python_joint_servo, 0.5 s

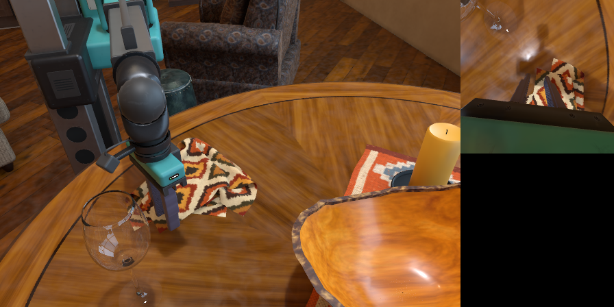R joints 85 91 288 -1 -91 -113, 114 -803 31, -1 1 -100, -46 89 1, 38. Torso joints 529. Camera 171 -1328 580, 12 78 -62, 98 -19 -5
arm.servo_j([1.487, 1.584, 0.288, -0.011, -1.594, -1.969])
arm.gripper.move(0.038)
torso.move(0.529)

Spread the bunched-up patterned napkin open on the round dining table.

arm.servo_j([1.493, 1.574, 0.291, -0.012, -1.588, -1.975])
